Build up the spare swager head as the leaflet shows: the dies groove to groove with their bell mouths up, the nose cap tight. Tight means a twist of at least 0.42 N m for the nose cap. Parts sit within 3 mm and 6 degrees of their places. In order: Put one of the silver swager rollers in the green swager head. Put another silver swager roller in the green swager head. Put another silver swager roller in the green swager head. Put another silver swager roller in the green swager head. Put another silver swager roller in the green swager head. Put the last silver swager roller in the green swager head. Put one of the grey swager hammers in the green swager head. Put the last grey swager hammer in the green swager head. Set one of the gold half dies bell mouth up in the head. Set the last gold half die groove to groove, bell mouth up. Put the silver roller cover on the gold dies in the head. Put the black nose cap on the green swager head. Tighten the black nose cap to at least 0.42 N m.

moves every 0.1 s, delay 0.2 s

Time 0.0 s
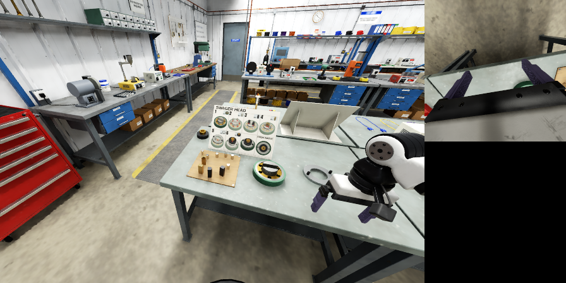C534 R594600308501600500404501526110e592563220 E515534

hold
B503500500
B512501500
B524503500
B535505500
B545506500
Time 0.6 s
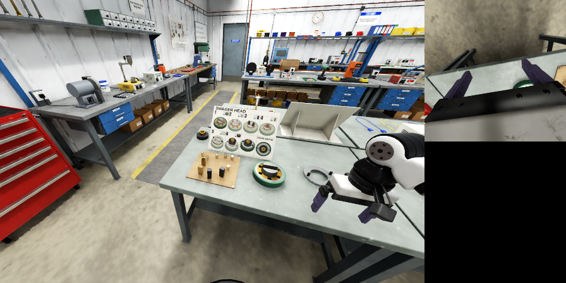C534 R594600309501600500404501526110e592564220 E515534

B554506500
B560506500
B563507500
B564508500
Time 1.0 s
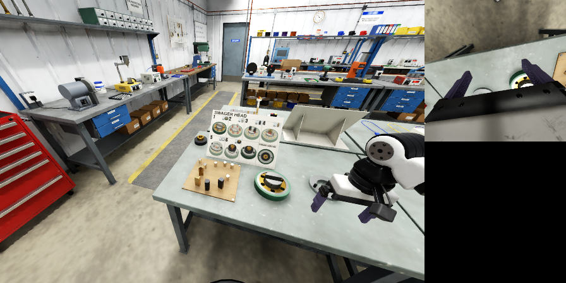C534 R594600309501600500404501526110e591563217 E515534

B564508501
B561507501
B556506500
B549506500
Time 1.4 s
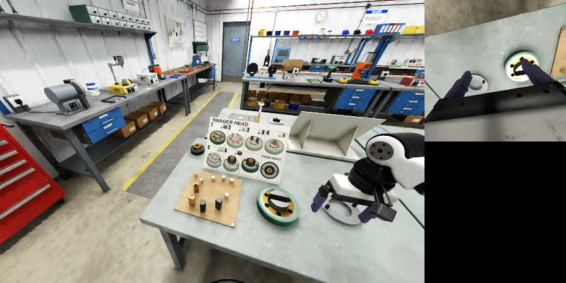C534 R594600308501600500404501526110e591563217 E515534

B540505500
B529504500
B517502500
B506501500
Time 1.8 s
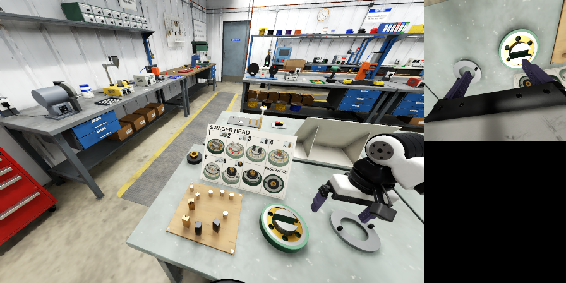C534 R594600308501600500404501526110e592563218 E515534

hold
hold
hold
hold
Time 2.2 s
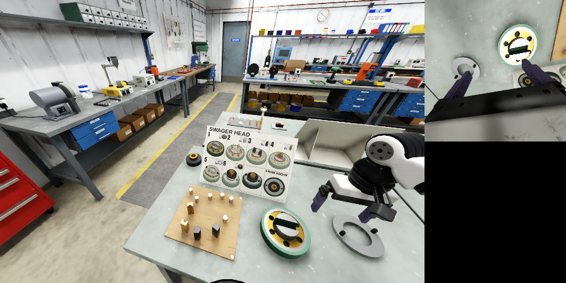C534 R594600309501600500404501526110e592563221 E515534

hold
hold
E495510
E482536
E465568
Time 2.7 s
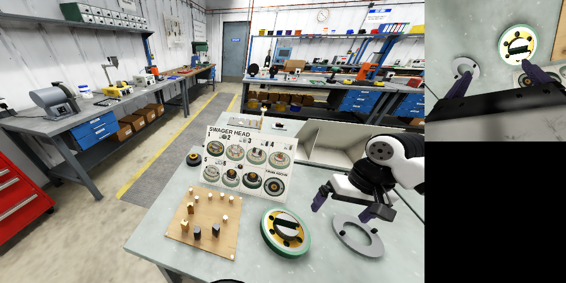C534 R594600309501600500404501526110e592563220 E515534

E453591
E451596
E460578
hold
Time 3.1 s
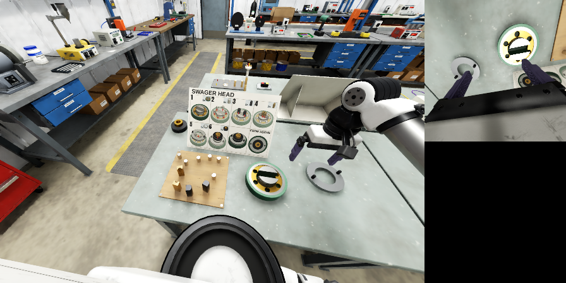C550 R582595324501600500401501512110e593559237 E506551

hold
hold
hold
hold
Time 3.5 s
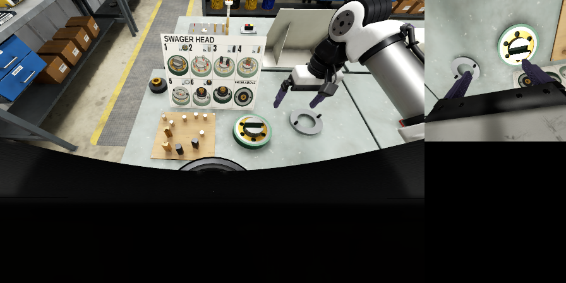C563 R572592335501600500400501501110e592556250 E500563

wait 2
R497502500e499496499
R492505501e498491498
R485510501e497488500
R479515502
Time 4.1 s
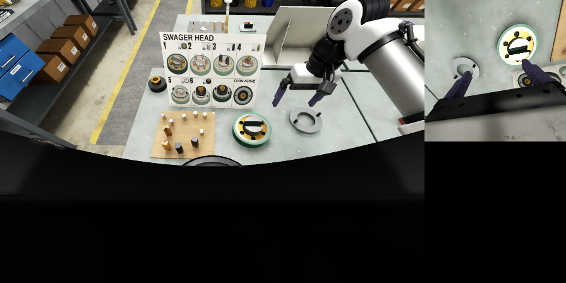C563 R570593336501600500400501501110e592555250 E500563

R476517503
R477517502e501502508
R480514501
R484510501
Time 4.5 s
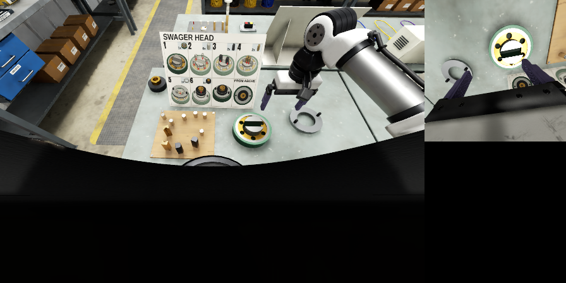C563 R561599337501600500400501501110e591553251 E500563

R489507501
R494504500
R497502500
hold
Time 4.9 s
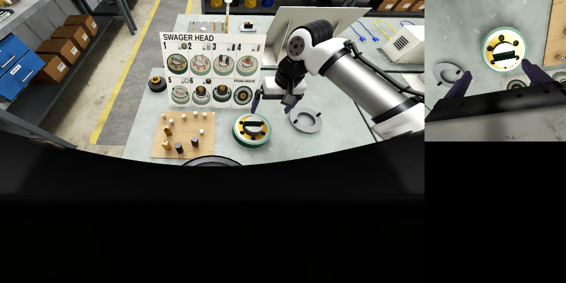C563 R555604337501600500400501501110e592554254 E500563

hold
hold
R495502500
R489505500
R480510499
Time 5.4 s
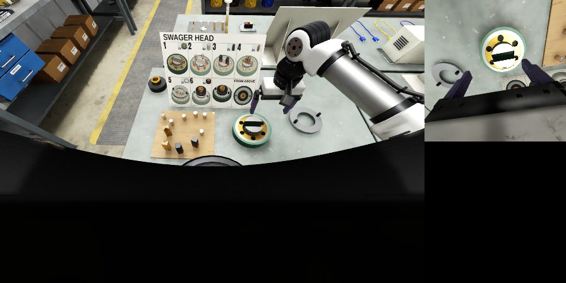C563 R555604337501600500400501501110e592554255 E500563

R473513499e500500512
R469514498
R468514498
R472513499
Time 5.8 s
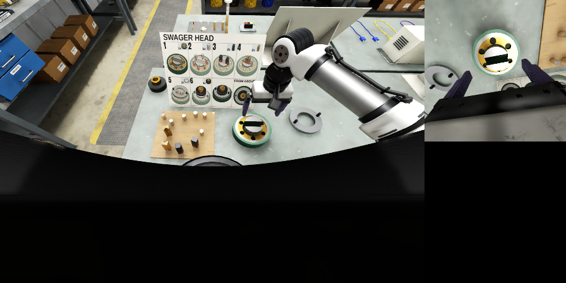C563 R547608337501600500400501501110e592555258 E500563

R477510499e498499514
R484506499
R490504499
hold
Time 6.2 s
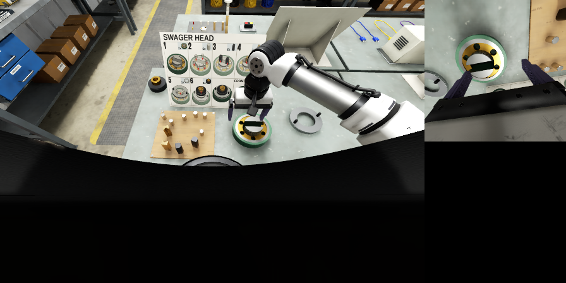C563 R535613336501600500400501501110e591554265 E500563

hold
hold
R496500500500501500460
R490501500500501500460
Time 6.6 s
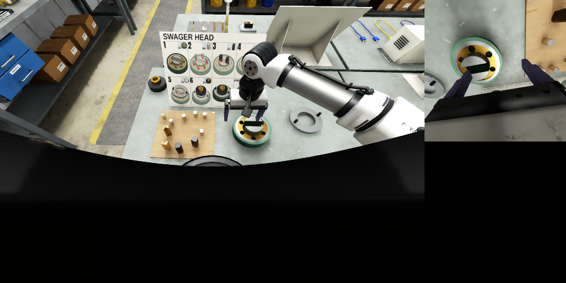C563 R532614336501600500400501501110e591554267 E500563

R481503499500500500460
R473504498
R466506498500500500460e493495528
R463507498
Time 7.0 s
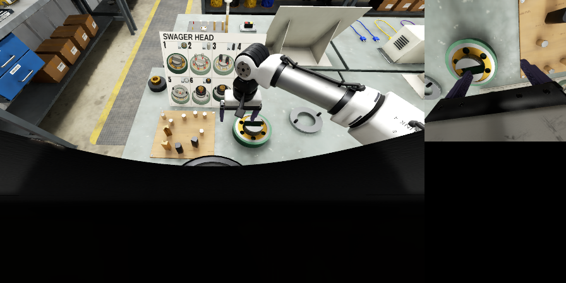C563 R526615336501600500400501502099e590554270 E500563

R465505498
R469504499
R474503499
R479503499e491496520
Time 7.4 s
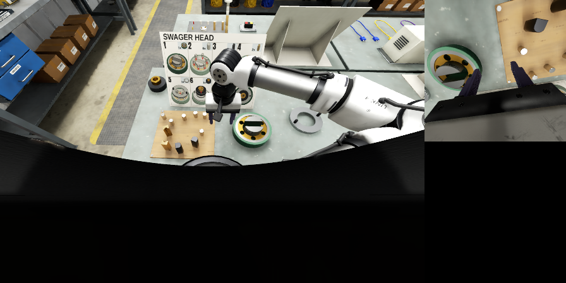C563 R511617335501600500400501502066e587552283 E500563

R485502499
R491501499
R496501500
hold
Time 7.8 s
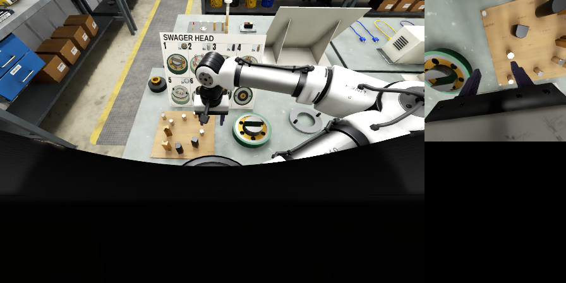C563 R503619335501600500400501502066e583551293 E500563

hold
hold
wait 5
R495502500500500500466
R489506500
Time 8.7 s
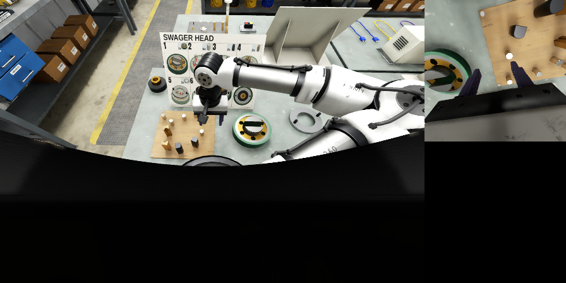C563 R502619335501600500400501502066e583552294 E500563

R482511501500501500500
R478515501500502500500
R483518500500502500500
R491519499e494505512
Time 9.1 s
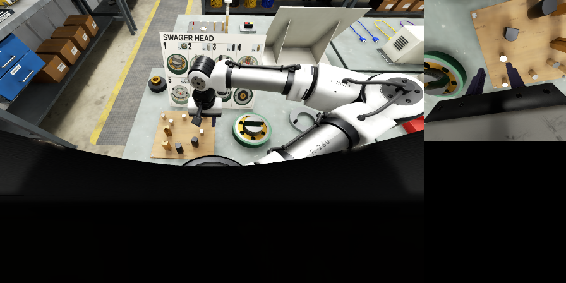C563 R497622335501600500400501503039e580552299 E500563

R496515499
R499510500
R499505500
hold
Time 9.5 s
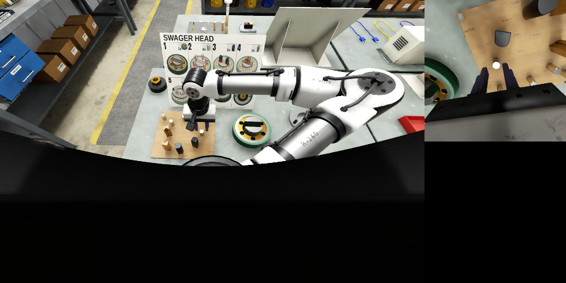C563 R493630335501600500400501504032e577555305 E500563

hold
hold
R500503500
R500507500
R499510500
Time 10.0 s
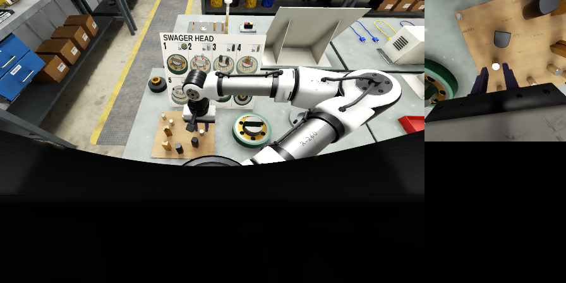C563 R493631335501600500400501504032e577556306 E500563

R498512500
R499510500
R500506500
R500503500
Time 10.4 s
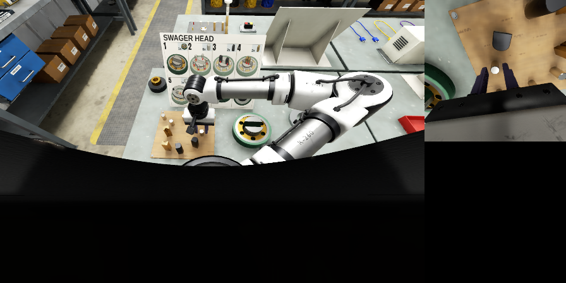C563 R492635335501600500400501504032e576558307 E500563

hold
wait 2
R500499500500500500495
hold
hold
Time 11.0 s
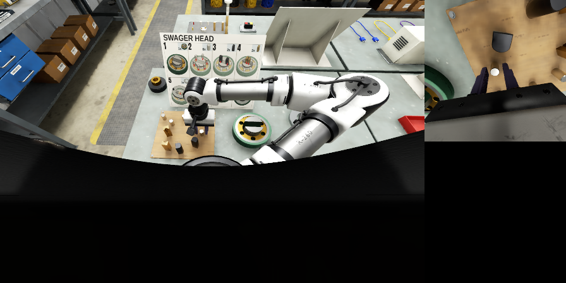C563 R492636335501600500400501504032e576559307 E500563

hold
hold
R500500500500500500495
hold
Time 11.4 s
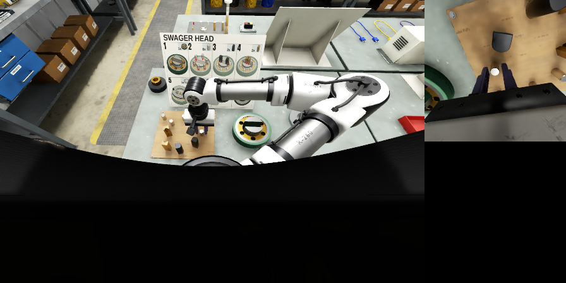C563 R492636335501600500400501504027e576559307 E500563

R500500500500500500495
hold
R500500500500500500495
hold
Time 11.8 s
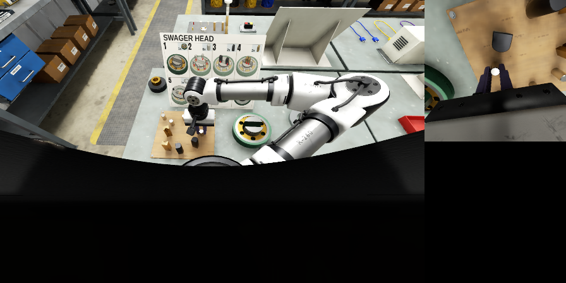C563 R492636335501600500400501504018e576559307 E500563

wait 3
R500494500
R500487499
R500475499e500485494
R502466500
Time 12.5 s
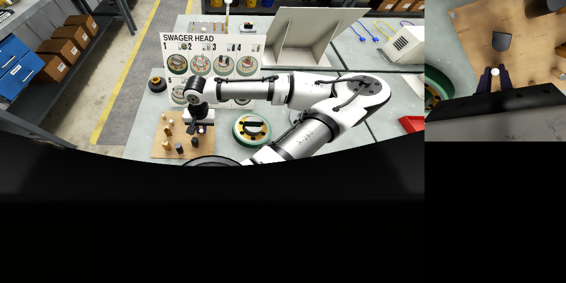C563 R492634335501600500400501504018e576558307 E500563

R514468498
R529477496
R540488494e523498455
R544496493
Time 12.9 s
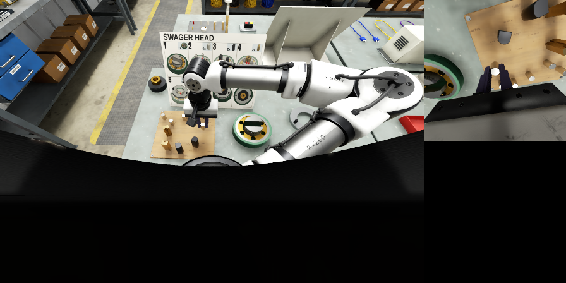C563 R496621334501600500400501504018e578552302 E500563

R545500493
R545501493
R545501493e512505451
R545500493
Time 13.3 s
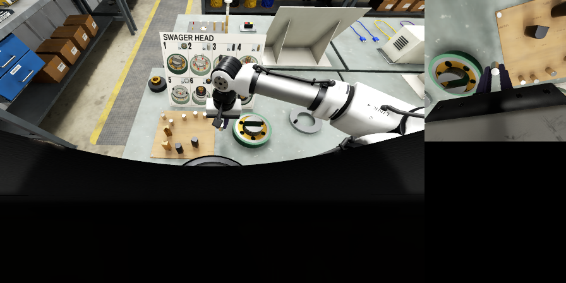C563 R515619331501600500400501504018e588553281 E500563

R546499494
R545500495e503506459
R542503495
R537507494
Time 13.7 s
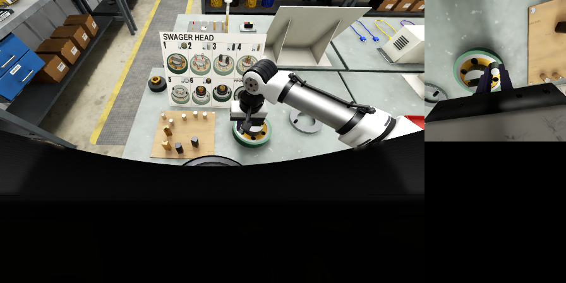C563 R535619328501600500400501504018e592556260 E500563

R523515496
R509521498e501508494
R502517500
R500510500
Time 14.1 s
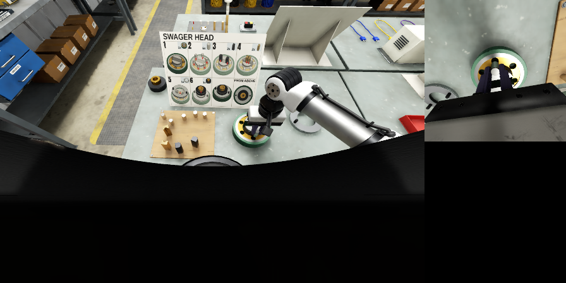C563 R548624326501600500400501504018e592560247 E500563

hold
R499501500
hold
hold
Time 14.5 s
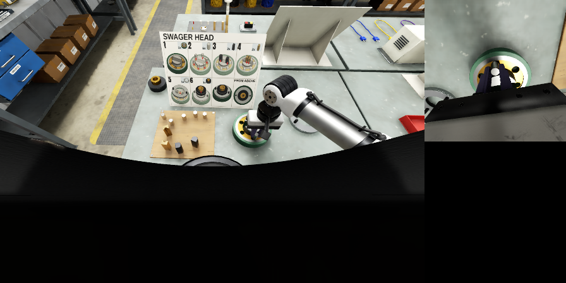C563 R548628326501600500400501504018e593562247 E500563

R500500500
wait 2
R500501501
R499503501
R499504501
R499504501
R500504500
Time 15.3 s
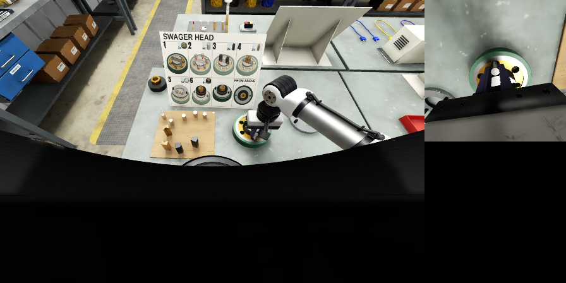C563 R548628326501600500400501504018e593562248 E500563

R500504500
hold
hold
hold
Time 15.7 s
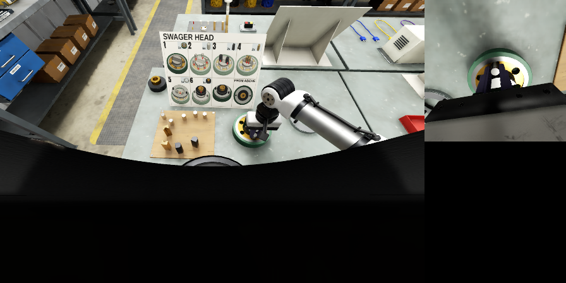C563 R548630326501600500400501504018e593564248 E500563

R500503500
R500506500
R500507500
R499506500
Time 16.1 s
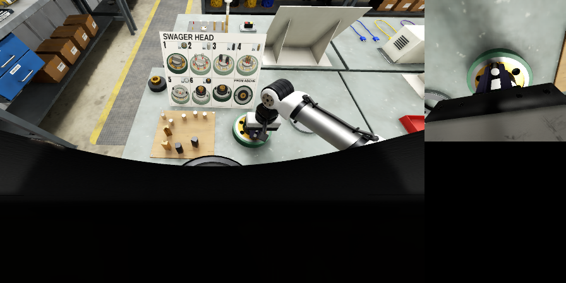C563 R548631326501600500400501504018e593564248 E500563

R499504500
hold
hold
hold
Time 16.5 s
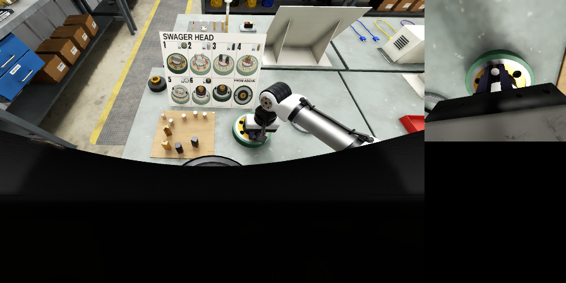C563 R548634326501600500400501504018e593565249 E500563

R500500500500500500514
hold
hold
hold
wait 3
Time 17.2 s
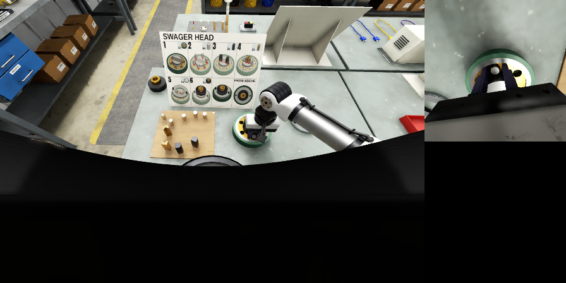C563 R548634327501600500400501504030e593565249 E500563

hold
R499495498
R499488498
R498476498
R496469500e498482500
R486472503
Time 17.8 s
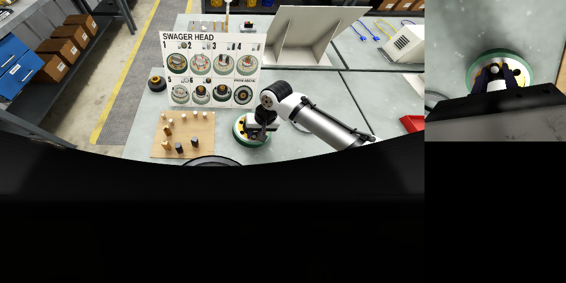C563 R548631326501600500400501504032e593564248 E500563

R474480507
R464489510
R460497511e498491540
R459500511
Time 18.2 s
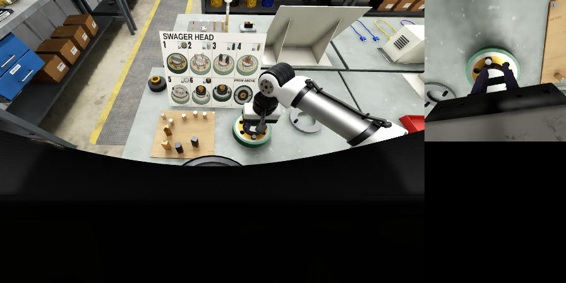C563 R543620327501600500400501504032e592558253 E500563

R458501510
R458501510
R458501510e487494545
R458501510
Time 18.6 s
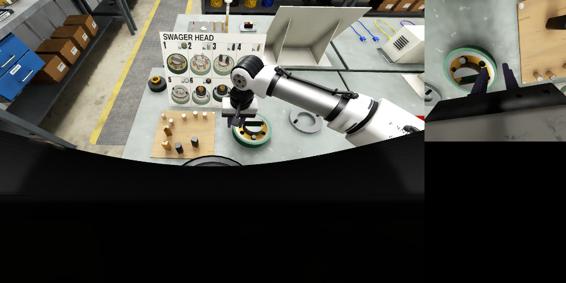C563 R524619333502600500400502504032e590555272 E500563

R459501510
R460500510
R460500510e477494541
R459500510
